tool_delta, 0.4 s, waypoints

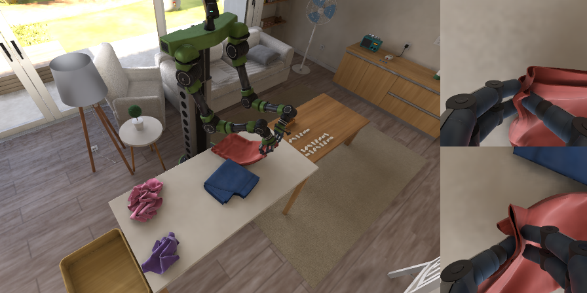R 372 1194 1022, 1 100 -2, -99 2 17, 0, tips 0 -2 144, 12 16 145, -12 15 146. L 463 1193 1130, 2 99 -11, -78 -6 -63, 0, tips 0 16 143, 12 -1 146, -12 1 146. Base. Camera 2140, 4 75 66, 100 -5 0

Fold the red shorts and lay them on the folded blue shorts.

R461527451514505491501t500527480i500476489m500475488 L459486450482531508500t500471484i500523486m500524485 B500500500
